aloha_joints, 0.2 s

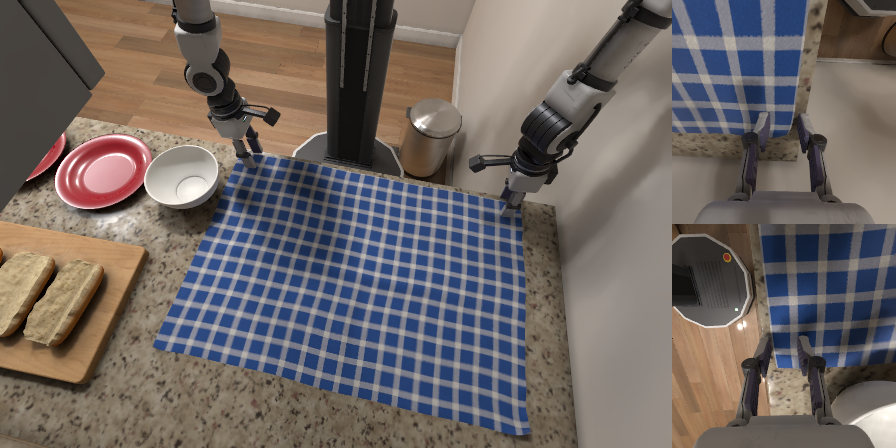R joints 118 -13 113 87 -15 15, 484 -148 17, 3 17 -98, 100 0 3, 35. L joints 120 30 108 -82 -21 143, 483 434 17, 3 14 -99, -100 1 -3, 36. Torso joints 796. Camera 925 139 632, -45 -8 -89, -21 98 1
[2.095, 0.521, 1.883, -1.439, -0.369, 2.503, 0.37, 2.067, -0.220, 1.968, 1.519, -0.269, 0.262, 0.36, 0.796]

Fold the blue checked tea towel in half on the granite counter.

[2.087, 0.521, 1.877, -1.442, -0.364, 2.505, 0.37, 2.057, -0.220, 1.960, 1.528, -0.267, 0.254, 0.36, 0.796]
